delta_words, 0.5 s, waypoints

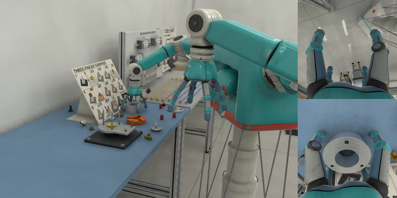R -67 513 1689, 0 100 -1, -94 0 -33, 124, tips 0 -69 123, 69 0 123, 0 68 123, -68 0 123. L 135 231 777, 0 100 0, -16 0 99, 126, tips 0 73 123, 73 0 123, 0 -73 123, -73 0 123. Base. Camera 536, 1 26 96, 100 -3 0

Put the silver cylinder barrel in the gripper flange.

R right 0 close 12t500506500i492500500m500494500r506500500 B500500500
